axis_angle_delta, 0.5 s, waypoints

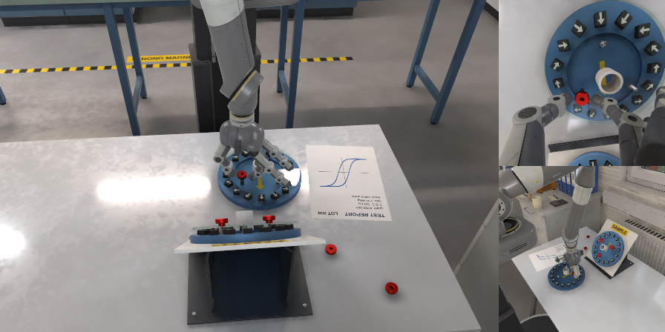R 363 -31 798, 0 -1 -100, 37 93 -1, 33, tips 0 -30 176, 30 125 157, 0 27 178, -30 123 158. Base. Camera 1176 -184 1600, -71 15 -69, 20 98 1

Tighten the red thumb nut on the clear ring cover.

position: 0.0 0.0 0.0; rotation: 0.39 0.00 -0.92 0.4; gripper: 2.4; thumb: 0.0 0.4 0.0; index: 0.0 -0.1 0.0; middle: 0.0 -0.3 0.0; ring: 0.0 0.1 -0.1
base: 0.0 0.0 0.0
